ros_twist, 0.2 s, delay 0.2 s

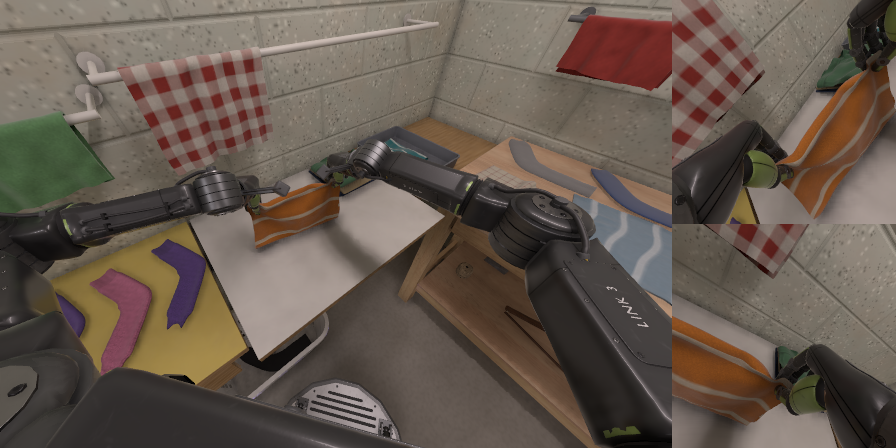R 631 137 151, 18 18 -97, 78 57 25, 0, tips 17 44 122, 22 58 126, 5 58 125, -12 52 122, -27 54 109. L 485 313 153, 19 8 -98, -91 -36 -20, 0, tips 12 -38 126, 17 -52 126, 4 -50 126, -12 -47 122, -28 -49 109. Base. Head 12 48. Camera 101 19 575, 65 14 -74, 21 -98 0

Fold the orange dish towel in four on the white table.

right_twist: {linear: {x: -0.069, y: -0.058, z: -0.053}, angular: {x: 0.00, y: -0.02, z: 0.09}}
right_gripper: {position: 0.000}
right_thumb: {thumb_x: 0.000, thumb_y: 0.000, thumb_z: 0.000}
right_index: {index_x: 0.000, index_y: 0.000, index_z: 0.000}
right_middle: {middle_x: 0.000, middle_y: 0.000, middle_z: 0.000}
right_ring: {ring_x: 0.000, ring_y: 0.000, ring_z: 0.000}
right_little: {little_x: 0.000, little_y: 0.000, little_z: 0.000}
left_twist: {linear: {x: -0.070, y: -0.059, z: -0.055}, angular: {x: 0.01, y: -0.01, z: 0.00}}
left_gripper: {position: 0.000}
left_thumb: {thumb_x: 0.000, thumb_y: 0.000, thumb_z: 0.000}
left_index: {index_x: 0.000, index_y: 0.000, index_z: 0.000}
left_middle: {middle_x: 0.000, middle_y: 0.000, middle_z: 0.000}
left_ring: {ring_x: 0.000, ring_y: 0.000, ring_z: 0.000}
left_little: {little_x: 0.000, little_y: 0.000, little_z: 0.000}
cmd_vel: {linear: {x: 0.000, y: 0.000}, angular: {z: 0.00}}
head: {pan: 0.00, tilt: 0.00}
